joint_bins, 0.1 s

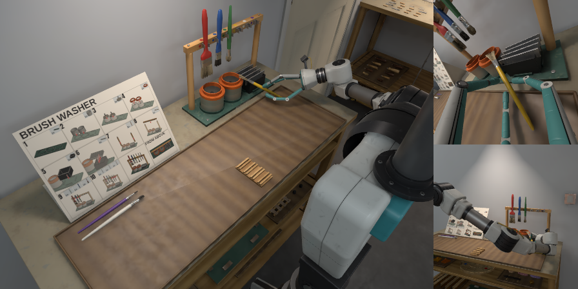R joints 5 58 -7 55 -43 59 -122, 594 -544 56, 73 55 -40, -6 -54 -84, 33, tips 0 -23 200, 20 12 200, -19 12 200. Torso joints 383. Base. Camera -30 386 851, 49 -50 -72, -70 -71 2

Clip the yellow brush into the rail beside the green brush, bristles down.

129 128 128 126 128 129 127 38 128 128 128 128 128 128 128 128 128 128 128 128 128
